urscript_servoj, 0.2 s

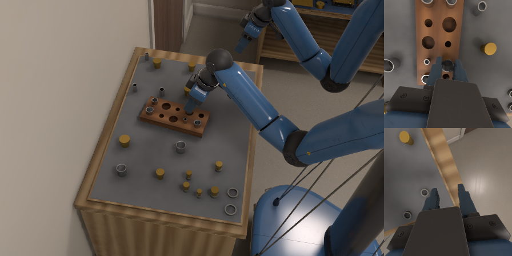R joints 25 -2 134 4 -113 -9, 412 -354 114, 33 -8 -94, -23 -97 0, 40. L joints -35 23 93 -7 -97 18, 544 -79 74, 33 -8 -94, -26 -97 -1, 25. Torso joints 697. Base. Camera 435 811 1070, 7 -62 -78, -99 -16 4
servoj([0.4365, -0.0354, 2.3450, 0.0742, -1.9668, -0.1594]) # right
rq_move(147) # right
servoj([-0.6165, 0.3988, 1.6149, -0.1262, -1.6854, 0.3190]) # left
rq_move(188) # left
set_torso([0.697])
set_base([0.000, 0.000, 0.0000])

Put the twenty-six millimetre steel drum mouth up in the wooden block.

servoj([-0.6173, 0.3942, 1.6111, -0.1266, -1.6772, 0.3206]) # left
rq_move(215) # left
set_base([0.000, 0.000, 0.0001])
